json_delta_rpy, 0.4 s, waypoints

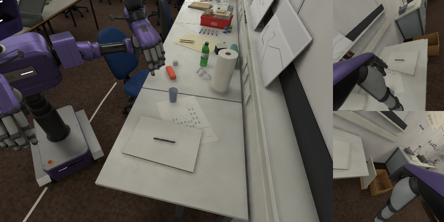R 660 53 320, 0 0 -100, 100 0 0, 168, tips 26 -18 216, 37 182 218, 7 183 219, -22 184 213, -49 181 180. L 516 718 326, 0 0 -100, -100 0 0, 152, tips 26 19 216, 32 -182 218, 7 -137 211, -22 -150 213, -48 -166 186. Camera 1433 298 977, -58 36 -73, 53 85 0

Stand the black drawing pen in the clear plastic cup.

{"right": {"position": {"x": 0.2, "y": -0.2, "z": -0.3}}, "left": {"position": {"x": 0.1, "y": 0.0, "z": -0.3}, "rotation": {"roll": 0.0, "pitch": -0.1, "yaw": 0.0}, "grip": 0.73, "thumb": {"thumb_x": 0.0, "thumb_y": -0.1, "thumb_z": 0.0}, "index": {"index_x": -5.2, "index_y": -0.4, "index_z": -0.8}, "middle": {"middle_x": 3.8, "middle_y": 61.3, "middle_z": -74.0}, "ring": {"ring_x": 4.2, "ring_y": 80.8, "ring_z": -90.8}, "little": {"little_x": 10.7, "little_y": 98.8, "little_z": -79.1}}}
